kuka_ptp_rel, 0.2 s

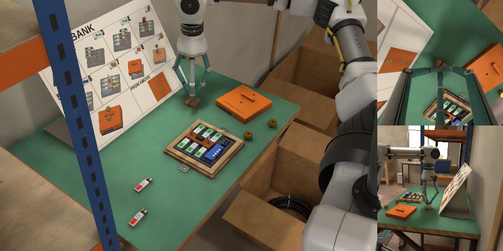R joints 129 62 -115 88 -78 91 23, 581 -361 891, 0 0 -100, -100 -2 0, 2, tips 0 -10 199, 6 3 198, -5 3 198. Torso joints 202. Camera 94 429 1582, 40 -63 -66, -85 -53 -1

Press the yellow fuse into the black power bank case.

GRIP(0.0)
SET_index({index_x 1.1, index_y -0.6, index_z 1.1})
SET_middle({middle_x -1.2, middle_y -0.3, middle_z 1.0})
